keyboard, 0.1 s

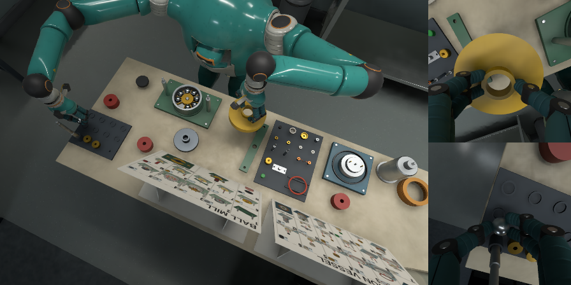R -525 854 403, -1 100 0, 100 1 0, 16, tips 0 -17 146, 12 15 147, -12 17 147. L 115 733 380, 0 100 0, -60 0 80, 36, tips 0 27 145, 12 -26 146, -12 -27 146. Base. Camera 917, 0 94 34, 100 0 0

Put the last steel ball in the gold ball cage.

R> d16 r7 w1 q2 x15 L> x15
